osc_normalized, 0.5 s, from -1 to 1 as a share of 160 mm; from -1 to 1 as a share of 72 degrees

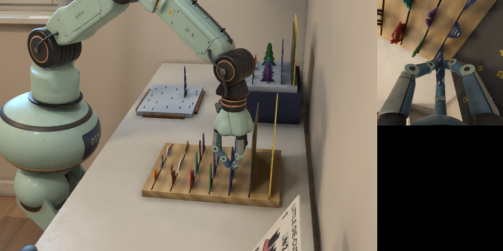R 536 -268 98, 0 -1 -100, 100 -2 0, 4, tips 0 -11 147, 9 6 146, -7 5 147. Base. Camera 629 -1349 712, -17 89 -43, 98 17 -3

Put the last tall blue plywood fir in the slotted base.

[-0.001, 0.001, 0.123, 0.000, 0.000, 0.000, 0.63, 0.000, 0.124, -0.087, -0.146, -0.085, -0.132, 0.145, -0.083, -0.134, 0.000, 0.000, 0.000]
